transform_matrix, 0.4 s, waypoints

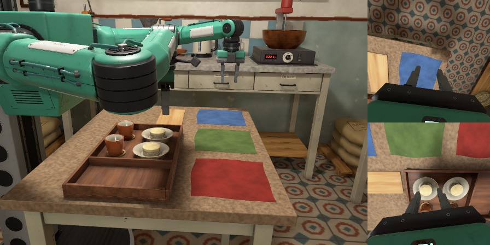R 442 -76 118, 0 0 -100, 18 -98 0, 44. L 667 301 138, 0 0 -100, 100 0 0, 44. Base. Camera 549 -914 373, -6 94 -34, 100 6 1
right matrix: 0.985 0.175 0.001 0.442 0.175 -0.985 0.002 -0.076 0.001 -0.001 -1.000 0.118; gripper: 0.044
left matrix: -0.004 1.000 -0.003 0.667 1.000 0.004 0.000 0.301 0.000 -0.003 -1.000 0.138; gripper: 0.044
base: 0.000 0.000 0.000

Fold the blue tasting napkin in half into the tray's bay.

right matrix: 0.987 0.158 -0.002 0.450 0.158 -0.987 0.000 -0.054 -0.001 -0.001 -1.000 0.116
left matrix: 0.123 0.992 -0.006 0.671 0.992 -0.123 -0.001 0.293 -0.001 -0.005 -1.000 0.134
